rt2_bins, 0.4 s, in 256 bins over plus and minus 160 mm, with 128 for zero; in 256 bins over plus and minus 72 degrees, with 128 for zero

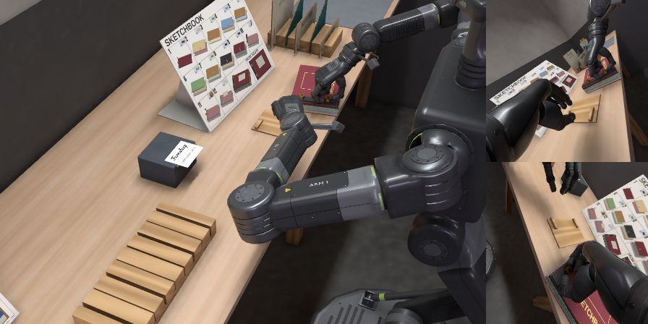R 375 -334 39, -1 -1 -100, 76 65 -1, 12, tips 17 27 106, 17 65 107, 6 44 68, -10 41 60, -22 40 55. L 414 -128 97, 27 -46 -85, -42 74 -53, 15, tips 15 -32 125, 21 -62 125, 4 -62 125, -12 -63 122, -27 -65 109. Base. Camera 5 1027 1016, 33 -68 -66, -90 -43 0

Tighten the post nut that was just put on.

0 128 128 138 128 128 154 223 128 128 128 128 128 128 128 127 131 128 127 132 128 128 130 128 128 128 128 128 128 215 128 128 128 128 128 128 128 128 128 128 128 128 128 128 128 128 128 128
